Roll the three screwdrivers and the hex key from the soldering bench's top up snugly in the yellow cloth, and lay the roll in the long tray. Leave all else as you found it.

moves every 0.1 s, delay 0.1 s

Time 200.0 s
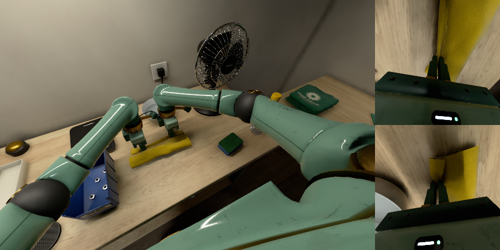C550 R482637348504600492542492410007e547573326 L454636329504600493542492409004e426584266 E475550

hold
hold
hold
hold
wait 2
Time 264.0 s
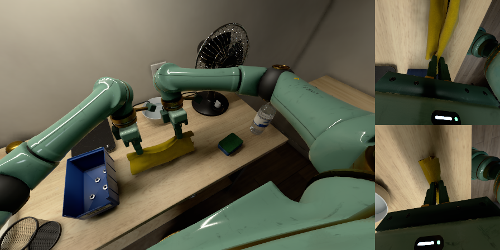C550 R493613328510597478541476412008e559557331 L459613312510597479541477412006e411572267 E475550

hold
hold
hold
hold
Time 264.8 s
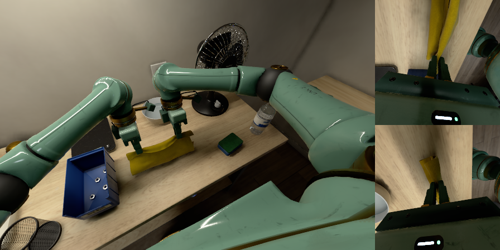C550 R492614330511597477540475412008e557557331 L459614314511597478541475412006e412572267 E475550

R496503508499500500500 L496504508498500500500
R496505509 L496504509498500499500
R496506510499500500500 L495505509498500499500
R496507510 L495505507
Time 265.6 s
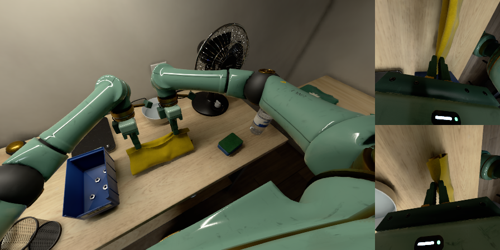C550 R489619338513596474540472413008e551561330 L455618321514595472540469414006e419572270 E475550

R496510507 L498509506499500500500
R497510505 L498509505498500500500
R498510504500500500500 L498510504498500499500
R498511504 L499510503
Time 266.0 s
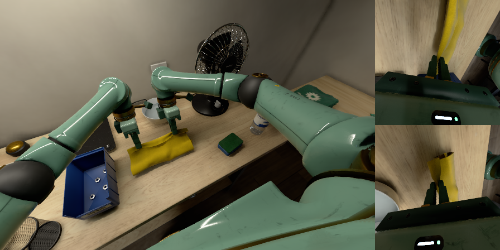C550 R487624341513595473540470413008e547563329 L454623323515594469540465415006e423573272 E475550

R498511503500500500500 L498510502499500500500
R499511502 L498510502499500500500
R499512502499500500500 L500510501
R500511501 L500510499500500499500
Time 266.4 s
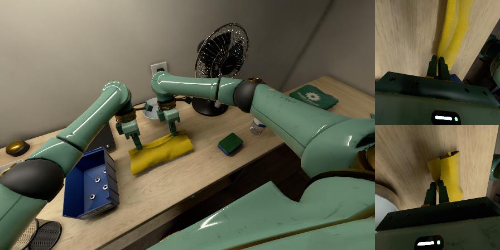C550 R486629342513595472540469414008e544566328 L453628324516593467540463416006e427574272 E475550

R501510500 L500510498499500499500
R502509498 L501508498
R502506498 L502506499
R501504499 L501504499500500500500
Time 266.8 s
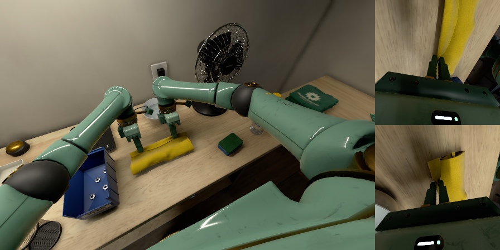C550 R487633342513595471540469414008e544568327 L454632324516593466539462416006e428575272 E475550

R500502499 L500502499
R500501499
hold
hold
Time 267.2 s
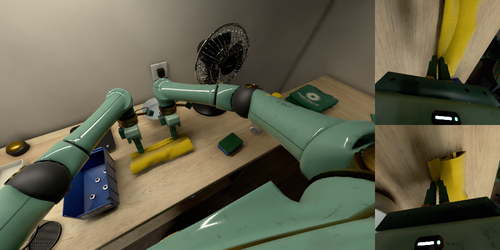C550 R487634342513595472540469414008e544569327 L454633324517593466539462416006e428575272 E475550

R499499500500500499505 L500500502500500500507
R499499501500501499514 L499501504500500501516
R498500503 L499501504
R498500504 L499500504500500500500
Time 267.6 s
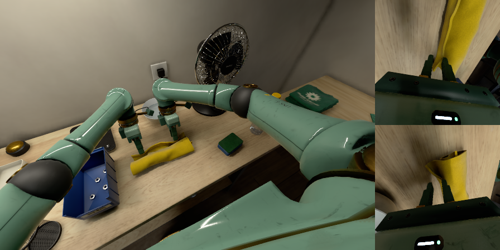C550 R487634342514595471539468414022e543568327 L454633325516593466539462416022e431574273 E475550

R498499504 L498499504
R498496504501500500504 L499497504500500500504
R498492504503500501500 L498492504503500501500
R498487504506500503506 L497486504506500503506
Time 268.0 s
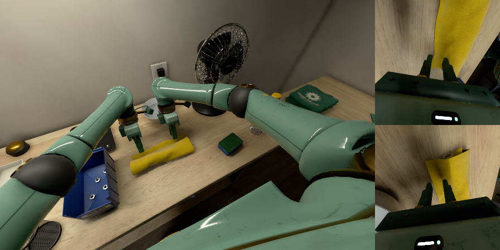C550 R485633344513595472539469413026e542567327 L453632327516593466539462416026e431572274 E475550

R499483502508500504500 L499484502508500504500
R501480498509500504514e520495504 L505484499509500504514
R506477489507500503500 L512484492511500505500
R510478479505500503514 L517485485512500506514e481513486
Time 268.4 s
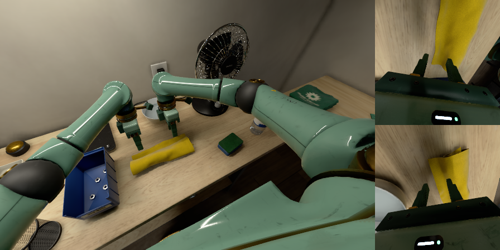C550 R485626344508598484541482410046e551565329 L454626327510597479541477412046e422575270 E475550

R511484474507499503500 L522489480511500505500
R511493473508499504512 L524495479509500504512
R511500474507500504500 L522499480507500504500
R510503478506500503500 L519501482506500503500
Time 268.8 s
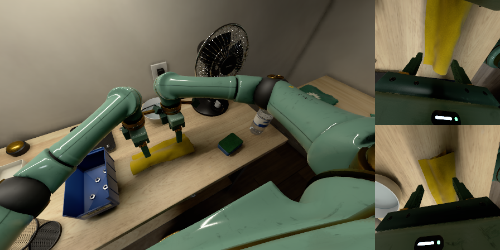C550 R490620334502600496542495409072e562564329 L463622319502600496542495410072e417580265 E475550

R506502487503500501500 L511501489
hold
hold
hold
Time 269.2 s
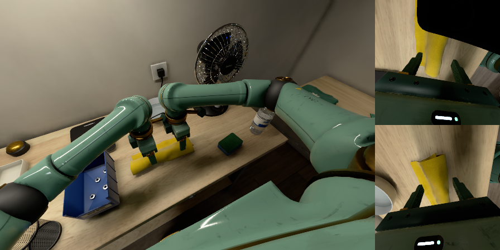C550 R492621329500600500542500409072e565564329 L467622315500600500542500409072e417581265 E475550

hold
hold
R498501503499500500494 L496500501500500500494
R497504508498500499482 L490501503499500500482
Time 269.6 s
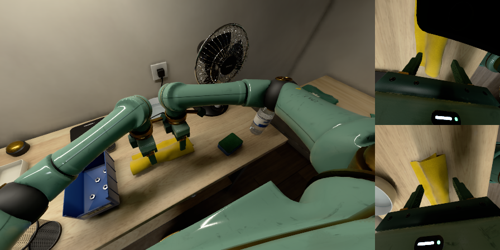C550 R492621329501600500542499409072e564564329 L467622315500600499542499409071e417581265 E475550

R495506512497500498500 L484502505
R494508514496500498487 L481504506499501499487e495504495
R494510514496500498500 L478505506
R494511514496500498493 L478506505498500499494
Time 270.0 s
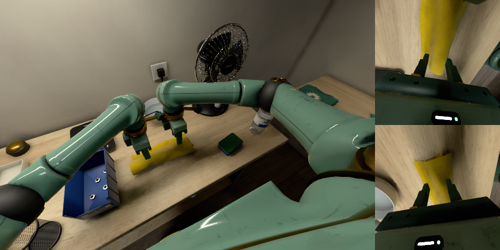C550 R490624335503600494542493409040e559566329 L460623318501600498542497409041e414582263 E475550

R495512512496500498500 L481509504
R496513509497500499497 L484512503499500500496
R497511505 L488510502
R498508502499500500500 L493507501
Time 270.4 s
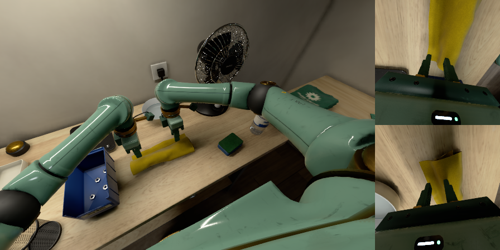C550 R488630339506599488542487410031e554568328 L451628320502600495542495409031e413583261 E475550

L497503501
hold
R500500500 L500499500
hold
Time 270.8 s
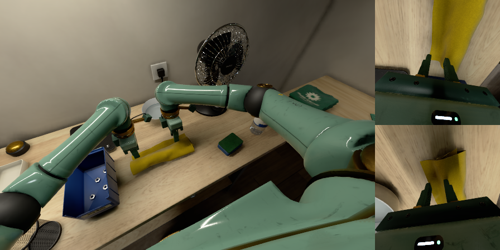C550 R487632340506599487542486410031e554569328 L450629320502600495542495409031e413583260 E475550

hold
R499501500 L500502500
R499503500 L500505500
R499505501 L501508499
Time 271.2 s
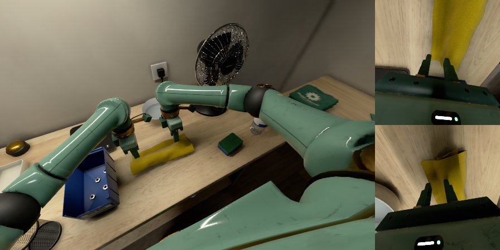C550 R487632340506599487542486410031e553569327 L450630320502600496542495409031e413584260 E475550

R500506502 L501510499500499500500
R500507501 L500512499
R500508500501499500500 L500512499
R500508500 L500511500e506508497
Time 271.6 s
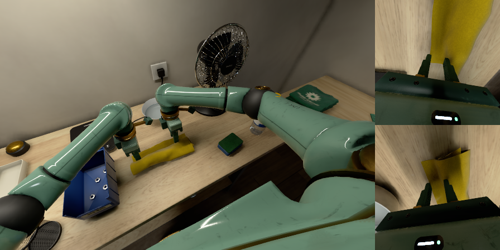C550 R487635341506599488542486410031e552571327 L450635320502600495542495410031e415586259 E475550

R500507500 L500509500
R500505500 L500507500
R500503499 L500505500500500500500
L500503499
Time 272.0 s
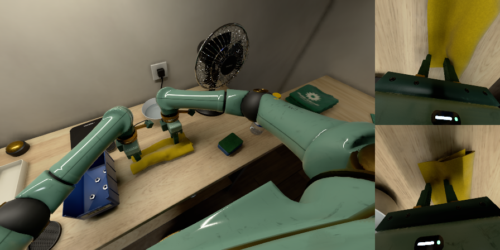C550 R487638341506599488542487410030e552572326 L450638320502600495542495410031e416588258 E475550

hold
hold
hold
L500501499
R501501499499501499500 L501502498
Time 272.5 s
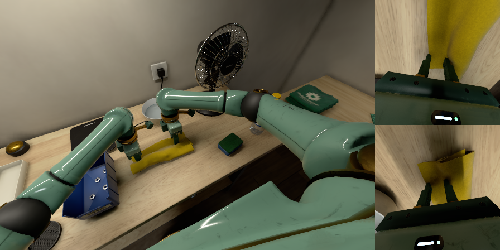C550 R487638341506599488542487410031e552572326 L450639320502600495542495410031e416588258 E475550

hold
R501501499
R501502499 L501502499
hold
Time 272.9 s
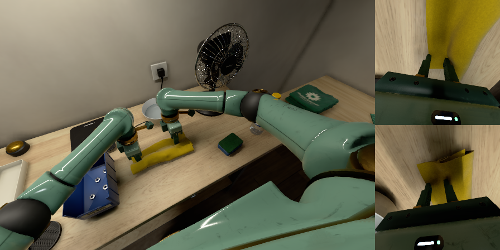C550 R487639341507599487541486410031e552572326 L450639320502600495542495410031e416589258 E475550

R500502499500500500496 L501502498500500500496
R501502498
R501502497500500500493 L501502497499500500496
R502502497 L501502496
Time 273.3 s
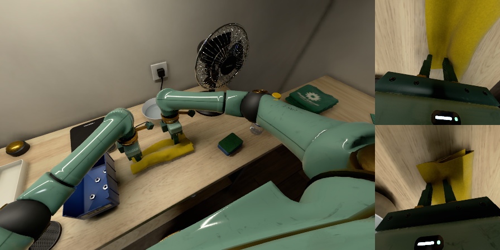C550 R487639340507599488541486410022e552573326 L450639320502600495543495410023e416589258 E475550

R502501497499500500496 L501502497500501500496
R502502497 L501502497
R501502497500500500496 L501502497499500500495
R501502497 L501503496
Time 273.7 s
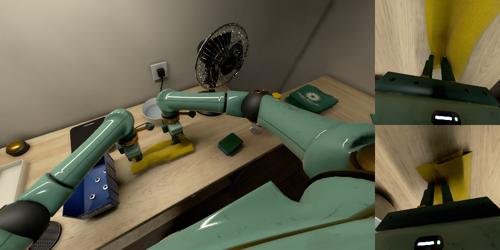C550 R487639339506599488542486410015e553573326 L451639319502600495542495409015e416589257 E475550

R502502497500500500496 L501502497500500500496
R502502497 L501502497
R502501497499500500497 L501502496499500500497
R502502497 L502502496
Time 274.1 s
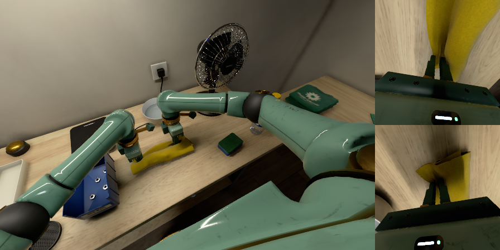C550 R488639338506599487542486410007e554573326 L451639318502600495542495409009e416589257 E475550

R501502497500501499497 L501503497500500500497
L501502498
R501502498500500500500 L500502498
hold
